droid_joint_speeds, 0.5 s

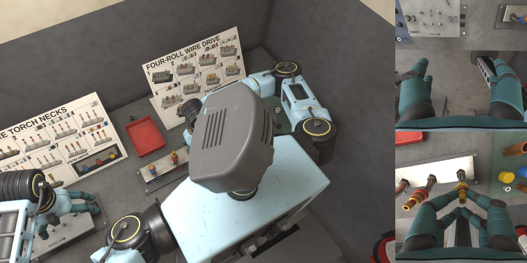R joints 71 32 -88 121 -108 91 8, 337 -50 144, 0 0 -100, -15 -99 0, 10, tips 19 -11 130, 19 16 131, -19 5 130, -19 -5 130. L joints 63 125 -44 142 -63 92 -66, 244 375 333, 0 0 -100, 0 -100 0, 112, tips 19 66 131, 19 -66 131, -19 -66 131, -19 66 131. Torso joints 785. Base. Camera -88 165 1079, 45 -23 -86, -49 -87 -2

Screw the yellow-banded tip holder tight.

[-0.10, -0.08, 0.10, -0.07, -0.06, 0.09, 1.09, 1.00, 0.000, 0.000, 0.000, 0.000, 0.000, 0.000, 0.000, 0.000, 0.000, 0.000, 0.000, 0.000, 0.00, 0.00, 0.00, 0.00, 0.00, 0.00, 0.00, 0.00, 0.000, 0.000, 0.000, 0.000, 0.000, 0.000, 0.000, 0.000, 0.000, 0.000, 0.000, 0.000, 0.000, 0.000, 0.000, 0.000]
